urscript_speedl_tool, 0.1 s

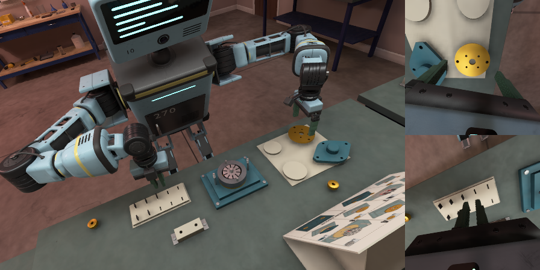R -245 591 438, 1 100 0, 97 -1 22, 15. L 297 598 661, 0 100 0, -17 0 99, 110. Base. Camera 676, -11 67 74, 99 16 0

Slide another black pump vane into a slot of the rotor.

speedl(in_tool([0.016, -0.081, 0.055, -0.02, 0.00, -0.49]), a=5) # right
rq_move(220) # right
speedl(in_tool([0.000, 0.000, 0.000, 0.00, 0.00, 0.00]), a=5) # left
rq_move(0) # left
set_base([0.000, 0.000, 0.00])
